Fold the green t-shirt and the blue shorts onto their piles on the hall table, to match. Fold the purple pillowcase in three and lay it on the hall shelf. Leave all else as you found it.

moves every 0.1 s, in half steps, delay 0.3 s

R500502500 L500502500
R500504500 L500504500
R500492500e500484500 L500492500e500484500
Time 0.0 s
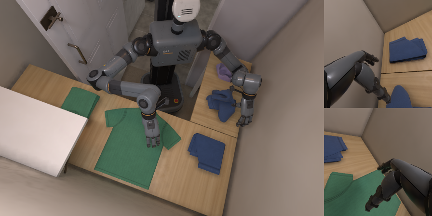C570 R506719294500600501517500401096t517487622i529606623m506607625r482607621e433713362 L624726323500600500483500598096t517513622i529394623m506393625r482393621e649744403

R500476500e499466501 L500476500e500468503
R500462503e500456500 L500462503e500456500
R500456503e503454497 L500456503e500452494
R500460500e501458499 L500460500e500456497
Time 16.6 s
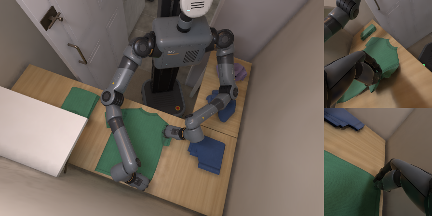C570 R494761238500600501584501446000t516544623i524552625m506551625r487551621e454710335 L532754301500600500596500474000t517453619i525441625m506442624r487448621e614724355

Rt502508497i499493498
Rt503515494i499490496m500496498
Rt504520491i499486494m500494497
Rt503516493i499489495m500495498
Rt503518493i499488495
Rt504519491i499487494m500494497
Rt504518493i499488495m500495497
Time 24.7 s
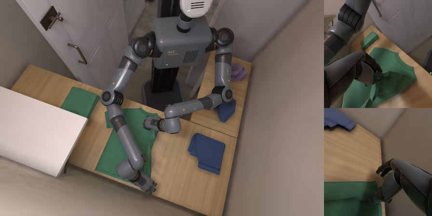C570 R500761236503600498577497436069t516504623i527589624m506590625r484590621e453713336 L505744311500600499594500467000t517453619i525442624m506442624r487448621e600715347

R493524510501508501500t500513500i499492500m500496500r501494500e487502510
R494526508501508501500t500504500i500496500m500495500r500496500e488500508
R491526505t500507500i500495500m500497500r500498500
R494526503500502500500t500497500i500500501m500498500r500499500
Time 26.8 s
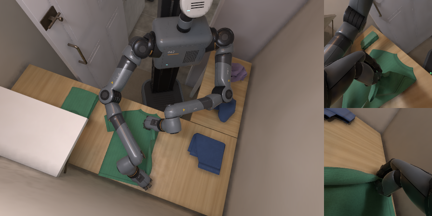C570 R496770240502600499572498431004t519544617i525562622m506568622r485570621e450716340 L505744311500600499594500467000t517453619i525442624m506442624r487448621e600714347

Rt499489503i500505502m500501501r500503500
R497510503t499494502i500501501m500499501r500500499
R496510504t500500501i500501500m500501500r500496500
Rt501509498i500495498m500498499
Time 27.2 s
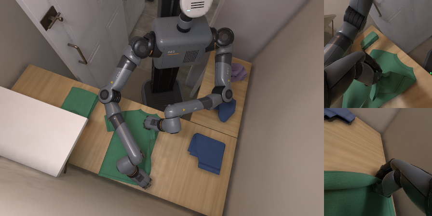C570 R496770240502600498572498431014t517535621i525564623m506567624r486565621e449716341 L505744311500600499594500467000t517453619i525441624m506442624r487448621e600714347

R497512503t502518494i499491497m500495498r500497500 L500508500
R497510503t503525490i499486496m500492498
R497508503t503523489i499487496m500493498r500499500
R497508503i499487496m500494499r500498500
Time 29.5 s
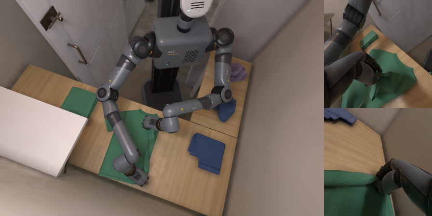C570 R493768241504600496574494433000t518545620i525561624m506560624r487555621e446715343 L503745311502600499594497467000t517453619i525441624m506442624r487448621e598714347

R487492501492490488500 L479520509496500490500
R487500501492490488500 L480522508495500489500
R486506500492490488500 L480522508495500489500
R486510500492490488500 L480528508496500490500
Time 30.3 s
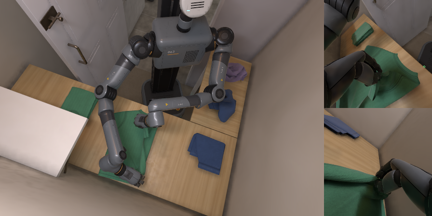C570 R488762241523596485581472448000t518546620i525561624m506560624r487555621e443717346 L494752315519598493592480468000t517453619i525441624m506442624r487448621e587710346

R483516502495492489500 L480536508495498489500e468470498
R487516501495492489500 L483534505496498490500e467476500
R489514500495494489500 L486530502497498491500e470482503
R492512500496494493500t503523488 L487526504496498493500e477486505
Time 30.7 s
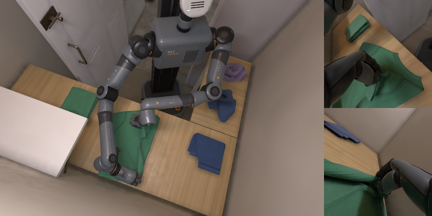C570 R484764241534592482581461455000t518546620i525561624m506560624r487555621e445719346 L489758316529595490590470470000t517453619i525441624m506442624r487448621e580704345

R493510501499496496500 L491522505e484488501
L496514501499500499500e489490500
R500508500499500499500i498480492 L500510500
R500508500
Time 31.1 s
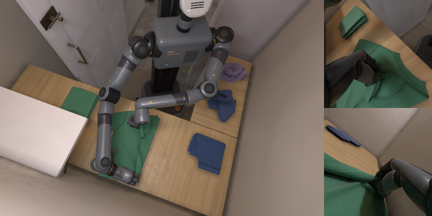C570 R482765241542589481580454461000t518546620i525561624m506560624r487555621e448720344 L486763317535593488589463472000t517453619i525441624m506442624r487448621e573700345

hold
hold
Rr500499500
hold
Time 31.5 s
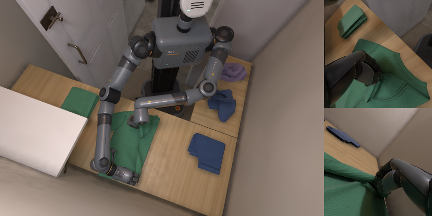C570 R482765241543588480579453461000t518546620i525561625m506560624r487555621e448720344 L486763317535593488588463472000t517453619i525441624m506442624r487448621e572698346

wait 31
R499506501500500503500t503521490i498481493 L499508501501500501500t503481491i499518493m500509497
R499506501501500504500t502518491i499483494m500492497 L499508501503500503500t503485493i499515494m500507497e500490497
R497508500504500507500t501511495i499486495m500494498r500502500 L496508501503500506500t502492497i499511496m500505498r500498500e504484496
R497506500504500510500t500498500i499494498m500498499r500505500 L494506500501500510500t500504501i500505498m500501499r500495500e511490495
R496506501505500511500t499483503i500504500m500506500r499508500 L494506503502500511500t500518503i501494500m500493500r499487500
R493506501507500513500t499487503i500500499m500501500r500505500 L493508504504500513500t499514504i500499500m500497500r499494500e516500496
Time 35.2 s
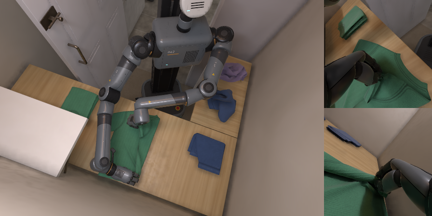C570 R482765241541589481580455461000t518546621i525561625m506560624r487554621e448719344 L486763317534593489589464471000t517453620i525441625m506443624r487448621e572697345

R493506501507500516500t499483502i501507500m500507500r499508500 L493508504505500514500t500515503i501492501m500493501r499492500e517496495
R493506501508500517500t500494500i500502500m500502500r500503500 L491506503505500517500t500506501i500497500m500497500r500497500e516498493
R493504501507500516500t500493500i501507500m500507500r499507500 L490506504505500517500t500508500i501492500m500492500r499492500e519502496
R493504501507500516500t500499500i500502500m500502500r500503500 L491506505507500516500t500500499i500499500m500499500r500499500e517502498
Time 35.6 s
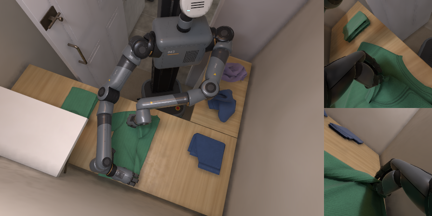C570 R480765242533593485584463459012t517534623i525562624m506563624r486561621e447717343 L484763318526596491591472471010t517466623i525439625m506438624r486438621e574696344

R494506503508500514500t500494500i501507500m500507500r499507500 L490506504505500514500t500504500i500495500m500495500r500495500e511500498
R496506501507500513500t500497500i500503500m500502500r500503500 L490506501504498513500t500502500i500498500m500498500r500499500e513502499
R496506501507500513500t500492500i501507500m500507500r499507500 L490506504504500513500t500508500i501493500m500493500r499493500e510506499
R496508501507500513500t500498500i500502500m500502500r500502500 L489504505505500514500t500502500i500499500m500499500r500498500e511508500
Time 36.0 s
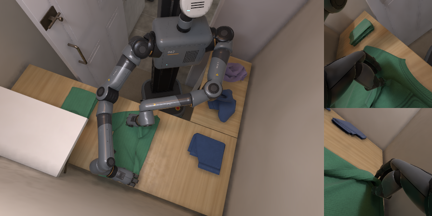C570 R478765242521597490587476458026t517526623i525568624m506568624r486568621e446714342 L482763319514599495594485470025t517474624i525433625m506432624r486432621e578696343

R497508503505500514500t500493500i501506500m500507500r499506500 L486500505505500514500t500506500i501494500m500494500r499494500
R497508503505500514500t500498500i500502500m500502500r500502500 L484498507504500516500t500502500i500498500m500498500r500498500
R497510503505500511500t500493500i501507500m500507500r499507500 L486498508504500513500t500507500i501493500m500493500r499493500
R496510501504500510500t500494500m500506500r499506500 L489496505504500510500t500508500i501492500m500492500r499492500
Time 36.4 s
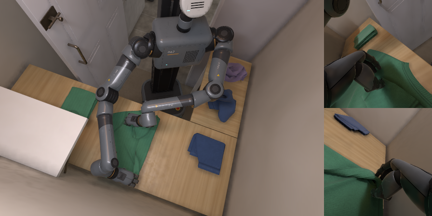C570 R477765242512599495589487457038t517520623i526574624m506574624r485574621e447712341 L479762320504600498595495470034t517479624i526428625m506428625r485428621e580697343

R497510500504500507500 L491498503503500509500
R499508501503500506500i500502500 L496502501501500507500t500504500
L499506501i500499500
hold
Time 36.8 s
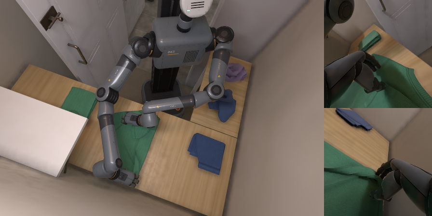C570 R476765243502600499590497456050t517514624i527580624m506581624r484581621e447711339 L475760321494600501595506470047t517485624i526421625m506421625r485421621e581700343

R500508500
hold
hold
R501508501503500503500
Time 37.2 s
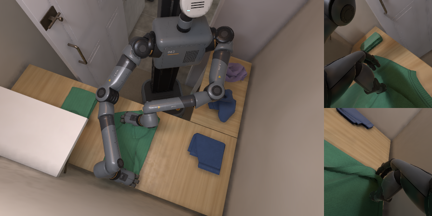C570 R475765243500600500590500456055t517511623i527582624m506583624r484582621e447710339 L475759321491600502595509470054t517489624i527418625m506418625r484417621e582701343

R500510503503500506500
R497512503503500509500 L500506500
R494512503505500511500 L501504499499500499500
R494510503505500509500 L501502499500500497500
R493510504504500507500 L503502497500500497500
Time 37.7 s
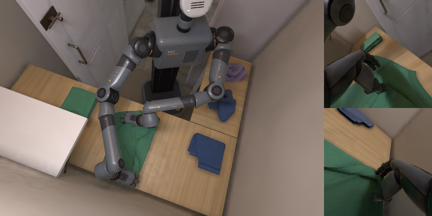C570 R475766244497600502590503456055t517511623i527582624m506583624r484582621e448710339 L475759321491600502595509470054t517489624i527418625m506418625r484417621e582701343

R490510504 L504502499
R489508505 L504502499499500499500
R487510507 L503502500
R484510507 L503502500500500497500
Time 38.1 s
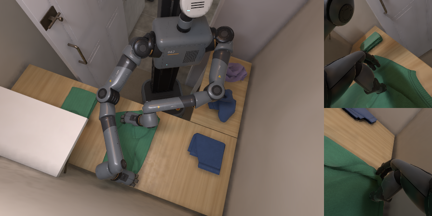C570 R473766244491599505589511456055t517511623i527582624m506583624r484582621e449709338 L475758321493600502595507470054t517489624i527418625m506418625r484417621e582700343

R484508507 L504502499499500496500
R484508507 L503502500
R481508507 L503500500500500497500
R481508507 L504500499500500497500
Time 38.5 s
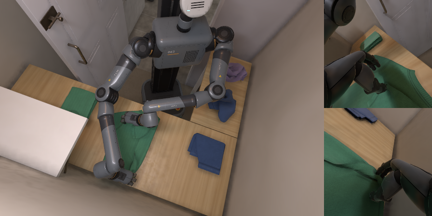C570 R470766245491599505589511456055t517511623i527582624m506583624r484582621e447709339 L476757321495600501595505470054t517489624i527418625m506418625r484417621e582699343

R481510507 L504500499
R483508505 L504502499499500499500
R484506504 L503502497497500497500
R487506504 L503502497
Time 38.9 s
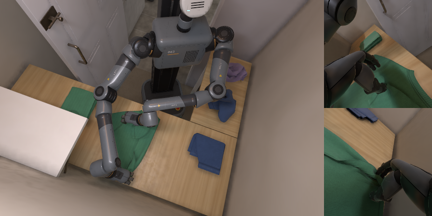C570 R466766247491599505589511456055t517511623i527582624m506583624r484582621e445709340 L477755320497600501595503470054t517489624i527418625m506418625r484417621e582697343

R487502504 L503502500500500497500
R487494504 L503502500
R489486505
R491482505e486484505 L501504501499500499500
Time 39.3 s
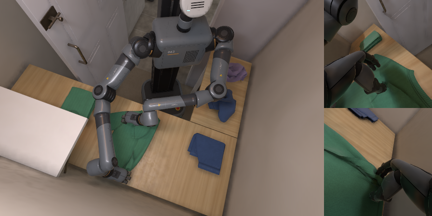C570 R463766248491599505589511456055t517511623i527582624m506583624r484582621e444709341 L478754320498600499595501470054t517489624i527418625m506418625r484417621e583696342

R493486504
R494490503 L501506499
hold
hold
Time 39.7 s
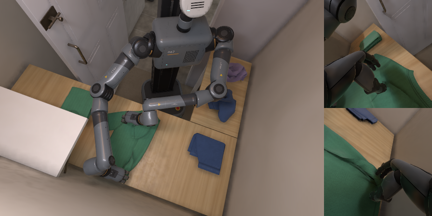C570 R461762249490599505589511456055t517511623i527582624m506583624r484582621e441707342 L478753320500600499595500470054t517489624i527418625m506418625r484417621e583695342

hold
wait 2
Re507516502
R501506499e517532501
Re523538498
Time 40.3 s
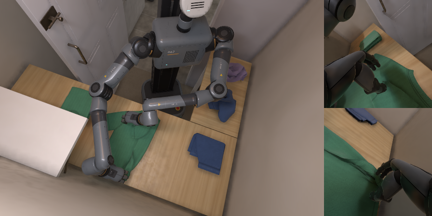C570 R460760249490599505589511456055t517511623i527582624m506583624r484582621e440706343 L478753320500600499595500470054t517489624i527418625m506418625r484417621e583695342

R500508500e526536498
Re527534497
Re531532495
Re530528494
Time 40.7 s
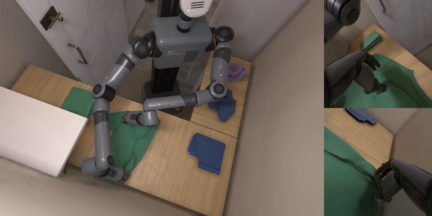C570 R460760249491599505589511457055t517511623i527582624m506583624r484582621e445713342 L478753320500600499595500470054t517489624i527418625m506418625r484417621e583695342

hold
hold
hold
hold
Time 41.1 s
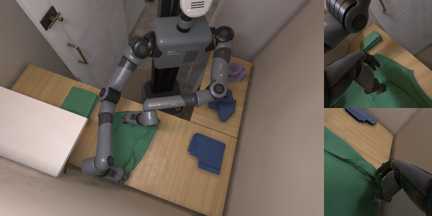C570 R460760249491599505589510456055t517511623i527582624m506583624r484582621e450718342 L478753320500600499595500470054t517489624i527418625m506418625r484417621e583695342

Le500516503
Le500540508
Le498552513
L500508503e494556517
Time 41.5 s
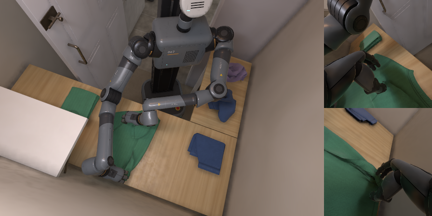C570 R460760249491599505589511456055t517511623i527582624m506583624r484582621e450718342 L478753320500600499595500470054t517489624i527418625m506418625r484417621e583695342

Le491550517
hold
hold
hold
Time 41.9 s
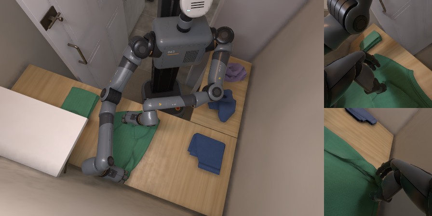C570 R460760249490599505589511456055t517511623i527582624m506583624r484582621e450718342 L478753320499600499595500470054t517489624i527418625m506417625r484417621e582705345

hold
R503508503 L506508497500498500500
R508506506500498500500 L514508495500496500500e516492493
R514506509 L526508489500494500500e530486491
R519506512t500501500i500499500m500499500r500499500 L534506484501490501500t500499500r500501500e538490491
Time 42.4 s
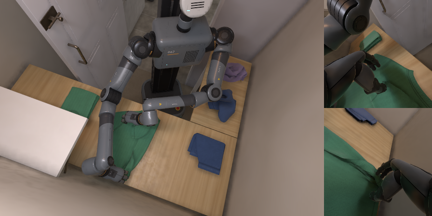C570 R460760249490599505589511456055t517511623i527582624m506583624r484582621e450718342 L478753320500600499595500470054t517489624i527418625m506417625r484417621e582708346

R525506515499500499500 L546506479501486501500i500501500m500501500
R531504518499498499500m500500501 L556508478501484501500i500500499m500501500
R535506522500498497500m500499500 L563510474501482501500t500496500i500502500r500501500
R540506525500498497500m500499500r500499500 L572512471501480501500t500499500m500502500r500501500
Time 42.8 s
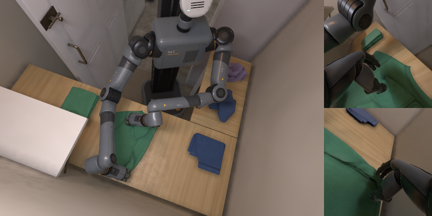C570 R464760251491599505590511457054t517512623i527582624m506582624r484582621e449720343 L484753317499600499597501476054t517488624i527418625m506417625r484418621e588706344

R543506528500498497500t500505500i500497500 L579508467499478501500t500496500i500503500r500501500
R546504528500498497500t500502500i500498500m500498500r500498500 L585506464499476501500t500500499i500501500r500502500
R549502531500496497500t500504500i500498500 L589508463501476501500t500501500m500501500
R553502533499496496500t500499500m500498500 L592508463501474501500t500501500r500502500
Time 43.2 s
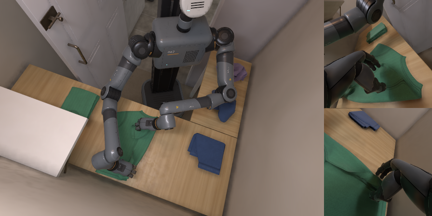C570 R472759256492600504591509458053t517512623i527581624m506581625r484581621e448725348 L499753311498600500600502491050t517486624i527420625m506419625r484419621e602709345

R554504534t500499500r500499500 L593508462500474503500i500501500m500501500
R554504534500498497500t500499500r500498500 L595508460500474503500t500498500i500502500m500502500r500501500e568494529
R554504534500496497500t500504500i500498500m500499500 L599508462501472501500t500496500i500502500m500501500r500501500
R554504534499496496500t500502500m500498500 L600506461500472500500t500498500i500502500m500502500r500502500
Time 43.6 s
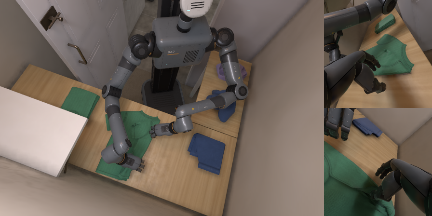C570 R483758263494600503592506460048t517515624i526579624m506579625r484580621e448730352 L519753302496600499599504510049t517486623i527420625m506420625r485421621e619710349

R556504533t500504500i500498500e512524516 L597506460499472501500t500496500i500502500r500501500
R554504531500498497500t500501500m500498500r500499500 L593504459499474501500t500499500r500501500
R550504530500496497500t500503500i500498500 L586504460499476501500t500497500i500502500m500501500r500501500
R547504530t500499500i500500501r500498500 L583506460500476503500t500501500i500501500
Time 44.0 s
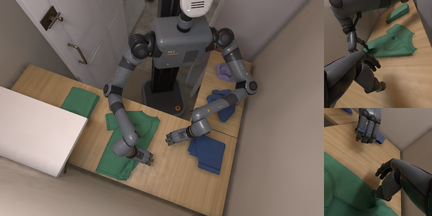C570 R495757270496600502593504462044t517517624i526577624m506578625r485578621e449734357 L541753293495600498595505531044t517483623i526423625m506422625r485422621e633709357

R544504530499498499500t500499500i500499500 L580506463499476501500t500501500m500501500r500501500
R540502528497498497500t500500499 L577506468500478500500t500501500r500501500
R535502525500498497500t500501500m500499500 L569506471500482500500m500501500
R529504522500498497500t500500501 L557508473499484501500r500501500
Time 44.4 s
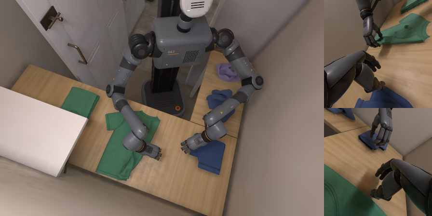C570 R507756277497600501593503464042t517518624i526577625m506576625r485577621e451738359 L560752284494600496587508549041t517482624i526424625m506423625r485423621e643708363

R526506516t500504500i500498500m500499500 L547508477499486501500t500499500i500501500
R521506513t500501500i500499500 L539508483500488500500
R514506509500498500500t500499500 L526506489500492500500
R508508506t500498500i500501500 L516508493
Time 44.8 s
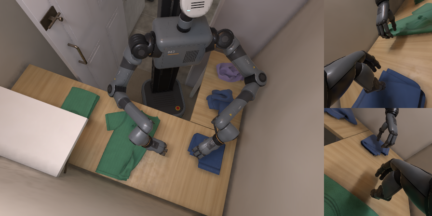C570 R514755282499600500594501465041t517518624i526575624m506576625r485576621e453740361 L575752278494600495579508560042t517482624i526424625m506424625r485424621e647707368

L507510496499498499500e503492500
hold
R500508500
hold
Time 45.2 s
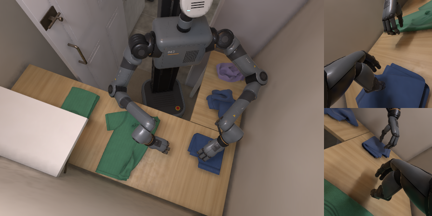C570 R517755284499600500594501466040t517519624i526575624m506575625r485576621e453741361 L580752276494600494576509564040t517482624i526425625m506424625r485424621e649707369

hold
B501500494
B502500484
B504500471
R497508500 L496508498 B505500459
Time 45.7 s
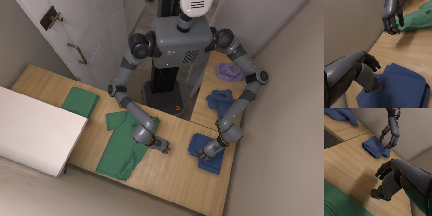C570 R517755284499600500594501466040t517518624i526575624m506575625r485576621e453741361 L579752275494600494576509564040t517482624i526425625m506424625r485424621e649706368

R494508500 B506500450
L497506500 B508500442
L497506500 B509499436
B509499429
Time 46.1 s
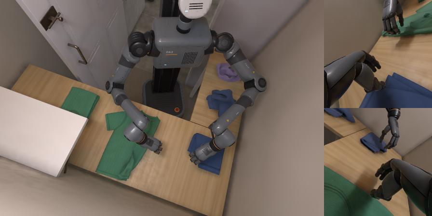C570 R504755285499600500590501457040t517518624i526575624m506575625r485576621e449741366 L565752270493600494582509557040t517482624i526425625m506424625r485424621e644706359

B510499425
B510499424
R499508501 B510499423
B510499424
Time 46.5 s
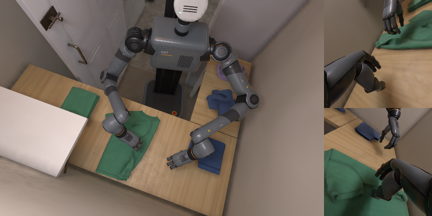C570 R472755292499600500578501438040t517518624i526575624m506575625r485576621e437741386 L529752263492600496593509536040t517482624i526425625m506424625r485424621e624706329

B510499428
B509499432
B508499439
B507499446
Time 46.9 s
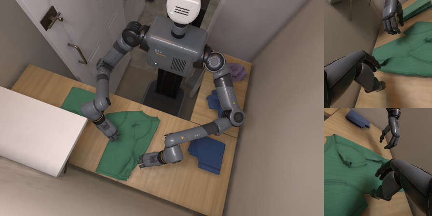C570 R446755304500600501564501423040t517518624i526575624m506575625r485576621e432741401 L496752265492600498598508517040t517482624i526425625m506424625r485424621e606706312

B506500456
R503508500 L503508500 B505500466
R503508497 B503500477
L504508499 B501500487
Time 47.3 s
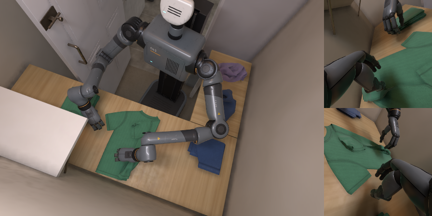C570 R426755320500600501549501413040t517518624i526575624m506575625r485576621e430741418 L468752272492600499600508498040t517482624i526425625m506424625r485424621e583706297

R504506499
L503506500
hold
hold
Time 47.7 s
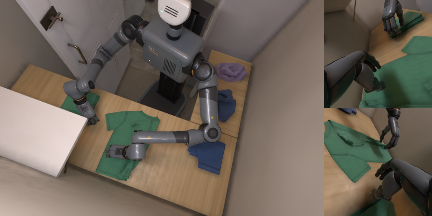C570 R420755325500600501543501410040t517518624i526575624m506575625r485576621e430741425 L459752275492600500599508492040t517482624i526425625m506424625r485424621e574706293

hold
hold
R500502500 L507502493
L513504485500502503500i500499500
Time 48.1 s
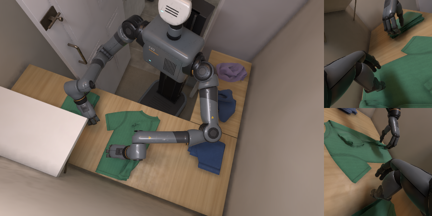C570 R421755325500600501543501410040t517518624i526575624m506575625r485576621e430741425 L459752275491600500599508492040t517482624i526425625m506424625r485424621e574706293

L521510472501502507500
L528512463501502510500t500501500r500499500
L535512453501504513500
L543514446501506513500i500499500m500499500
L546518441501504513500t500501500
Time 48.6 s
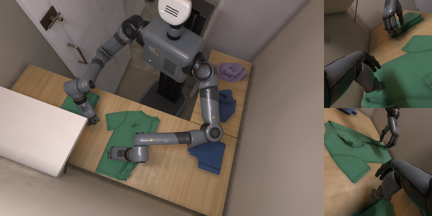C570 R421754325500600501543501410040t517518624i526575624m506575625r485576621e430741425 L462752272489599500599511491041t517482624i526425625m506424625r485424621e576706293

L544518439502504514500t500501500r500499500
L543514440502504514500m500499500
L540512446501504513500t500501500i500499500
L537514452501504510500
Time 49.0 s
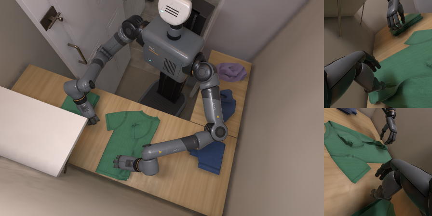C570 R421754325500600501543501410040t517518624i526575624m506575625r485576621e430740425 L470753260479598501597521488042t517483624i526424625m506424625r485423621e582707295

L530514458503504509500
L522512471501504507500
L516510482
hold
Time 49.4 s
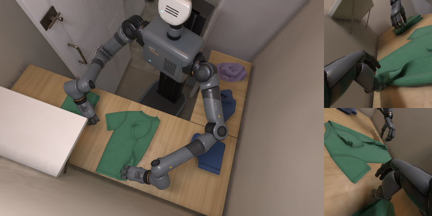C570 R421754325500600501543501410040t517518624i526575624m506575625r485576621e430741425 L479754248470595503594531486044t517483624i526423625m506423625r485423621e584710296

L501508499500500500500
hold
hold
L501512501501500504500t500499500r500501500
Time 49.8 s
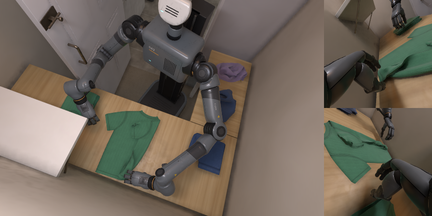C570 R421754325500600501543501410040t517518624i526575624m506575625r485576621e430741425 L482755243466594504593534484044t517484624i526423625m506423625r485423621e583711296

L503516503501502510500t500497500i500503500m500503500r500503500
L503520503502504517500t500496500i500502500m500501500e501516507
L504526504505506523500t501488498i500506499m500503499r500505500
L505530506505506526500t500496500i500504500m500504500r500505500
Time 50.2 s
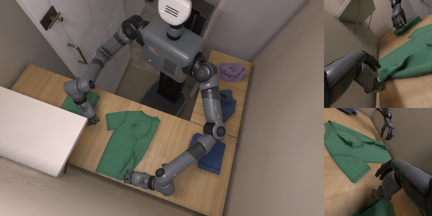C570 R421754325500600501543501410040t517518624i526575624m506575625r485576621e430740425 L482755243465594505592535484044t517483624i526423625m506423625r485423621e583712296

L505532506506506527500t500497500i500504500m500505500r501506500
L504532507506506527500t500499501i500503501
L501532507506506524500i500504500m500505500r500504500
L500528506504504519500t500497500i500504500m500505500
